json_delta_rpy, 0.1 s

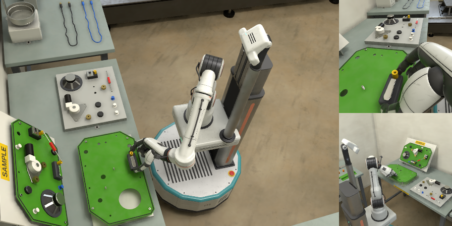R 492 280 65, 65 2 -76, 3 -100 0, 52, tips 22 17 177, 21 116 178, 9 64 89, -14 61 80, -31 59 72. Base. Camera 690 1105 1601, -23 -55 -80, -96 26 9

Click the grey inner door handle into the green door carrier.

{"arm": {"position": {"x": -0.5, "y": -0.6, "z": -2.0}, "grip": 0.27}}
